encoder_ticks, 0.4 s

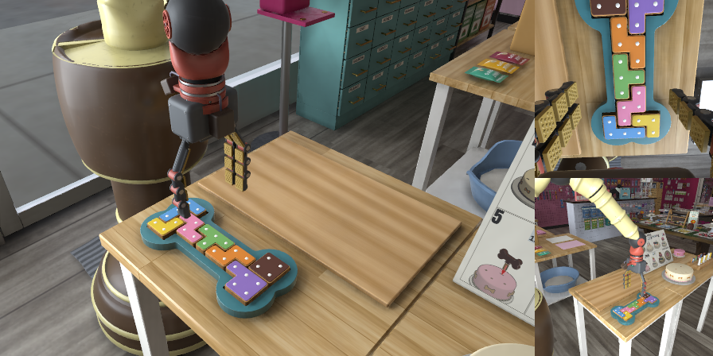R joints 47 22 31 84 0 42 -23, 441 -446 121, 0 0 -100, -41 -91 0, 99. Torso joints 260. Camera 713 -966 569, -26 77 -58, 94 33 1
2588,2302,2404,3000,2048,2528,1784,99,260

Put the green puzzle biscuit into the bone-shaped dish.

2552,2234,2393,3044,2051,2570,1818,132,260
